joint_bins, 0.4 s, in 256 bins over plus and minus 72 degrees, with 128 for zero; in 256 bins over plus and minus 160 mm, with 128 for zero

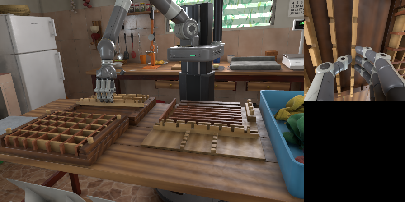R joints 32 41 3 110 20 25 -75, 565 -228 87, 23 9 -97, 94 24 25, 4, tips 0 -17 175, 30 10 178, 0 10 178, -30 10 178. Torso joints 830. Base. Camera 1355 626 418, -78 -55 -30, -56 82 -6

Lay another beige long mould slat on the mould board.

126 129 127 128 128 125 129 0 128 128 128 128 128 128 128 128 128 128 128 128 128 128 128 128
